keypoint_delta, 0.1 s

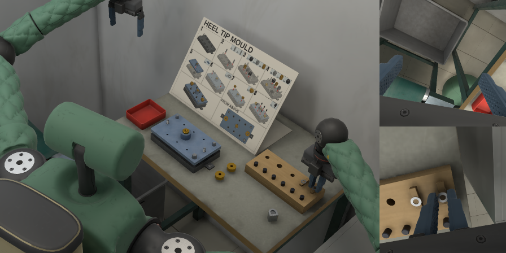R 444 1224 1144, 0 100 0, 69 0 -73, 14. L -163 1094 1755, 0 100 0, 84 0 -54, 110. Camera 1283, 4 66 75, 100 -6 0

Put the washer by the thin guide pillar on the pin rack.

R500502501504501496498501503 L500500500
